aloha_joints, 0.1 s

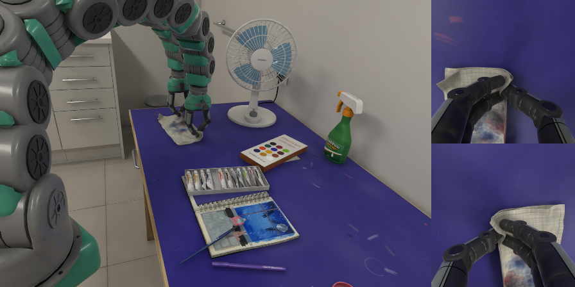R joints -45 17 24 14 -31 21 -135, 684 -44 27, 0 0 -100, -89 46 0, 0, tips 0 -8 146, 12 3 147, -12 3 147. L joints 0 21 -6 12 6 23 161, 765 122 28, 0 0 -100, 89 -46 0, 0, tips 0 7 146, 12 -5 147, -12 -4 147. Camera -11 -615 498, 71 50 -50, 60 -80 7
[0.008, 0.370, -0.103, 0.206, 0.098, 0.400, 2.809, 0.00, 0.000, 0.007, 0.146, 0.012, -0.005, 0.147, -0.012, -0.004, 0.147, -0.778, 0.302, 0.419, 0.251, -0.540, 0.371, -2.351, 0.00, 0.000, -0.008, 0.146, 0.012, 0.003, 0.147, -0.012, 0.003, 0.147]

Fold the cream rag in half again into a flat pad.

[0.008, 0.376, -0.103, 0.195, 0.093, 0.408, 2.815, 0.07, 0.000, 0.019, 0.146, 0.012, -0.018, 0.147, -0.012, -0.017, 0.147, -0.779, 0.307, 0.419, 0.243, -0.525, 0.376, -2.371, 0.06, 0.000, -0.018, 0.145, 0.012, 0.018, 0.147, -0.012, 0.017, 0.147]
